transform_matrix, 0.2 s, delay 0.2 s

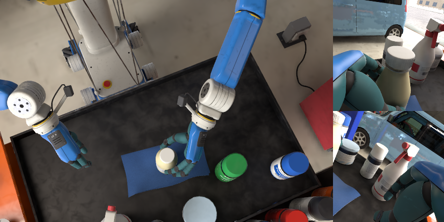R 584 -177 1061, 24 22 -95, 97 2 25, 13, tips 15 27 125, 15 67 125, 6 43 74. L 670 23 1043, -11 -76 -64, -99 14 0, 53, tips 14 -16 124, 21 -84 128, 3 -84 126. Base. Camera 800 -41 2013, -25 11 -96, 39 92 1
right matrix: -0.075 0.968 0.239 0.584 0.976 0.022 0.215 -0.177 0.203 0.250 -0.947 1.061; gripper: 0.013; thumb: 0.015 0.027 0.125; index: 0.015 0.067 0.125; middle: 0.006 0.043 0.074
left matrix: -0.090 -0.990 -0.110 0.670 -0.638 0.142 -0.757 0.023 0.765 0.002 -0.644 1.043; gripper: 0.053; thumb: 0.014 -0.016 0.124; index: 0.021 -0.084 0.128; middle: 0.003 -0.084 0.126
base: 0.000 0.000 0.000

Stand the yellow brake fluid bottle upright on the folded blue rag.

right matrix: -0.075 0.968 0.240 0.583 0.976 0.023 0.215 -0.177 0.203 0.251 -0.947 1.061; index: 0.015 0.066 0.125
left matrix: -0.090 -0.990 -0.107 0.669 -0.637 0.140 -0.758 0.024 0.766 0.000 -0.643 1.040; gripper: 0.038; thumb: 0.014 -0.038 0.120; index: 0.021 -0.082 0.128; middle: 0.005 -0.064 0.121
